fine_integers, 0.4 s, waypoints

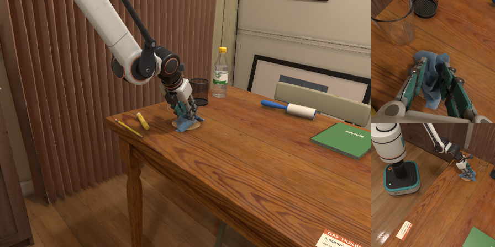R 646 -542 795, 51 -26 -82, -45 -89 0, 35. Camera -335 -590 1197, 91 5 -41, 6 -100 3
64630,-54239,79525,27950,-6655,8837,3537

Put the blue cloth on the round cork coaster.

64425,-54148,80707,27883,-6613,8880,5722
